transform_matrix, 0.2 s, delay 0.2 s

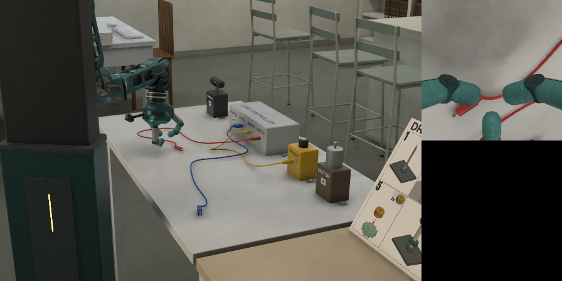R 382 -165 888, 42 -7 -91, 89 -15 42, 25, tips 0 -21 137, 18 10 137, -18 10 136. Base. Camera -1434 -561 1538, 93 13 -34, 13 -99 0
matrix: 0.167 0.893 0.418 0.382 0.986 -0.151 -0.070 -0.165 0.001 0.424 -0.906 0.888; gripper: 0.025; thumb: 0.000 -0.021 0.137; index: 0.018 0.010 0.137; middle: -0.018 0.010 0.136
base: 0.000 0.000 0.000

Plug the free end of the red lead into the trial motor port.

matrix: 0.197 0.912 0.361 0.395 0.980 -0.183 -0.072 -0.194 0.001 0.368 -0.930 0.870; gripper: 0.024; thumb: 0.000 -0.021 0.136
